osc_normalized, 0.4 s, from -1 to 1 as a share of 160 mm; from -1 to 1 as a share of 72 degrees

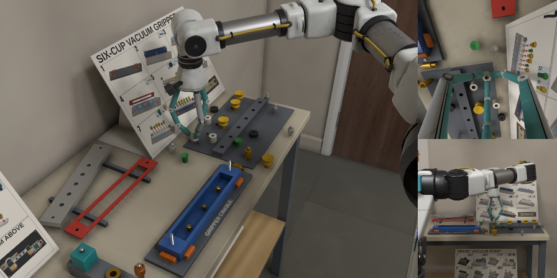R 619 -378 33, 0 0 -100, 79 -62 0, 17, tips 0 -16 198, 12 7 198, -13 8 199. Base. Camera 149 383 659, 39 -71 -59, -88 -47 -2

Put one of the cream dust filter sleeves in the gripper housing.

[-0.244, 0.455, 0.092, 0.000, -0.002, 0.024, 0.98, 0.000, 0.000, 0.000, -0.008, -0.003, -0.004, 0.000, 0.000, 0.000, 0.000, 0.000, 0.000]
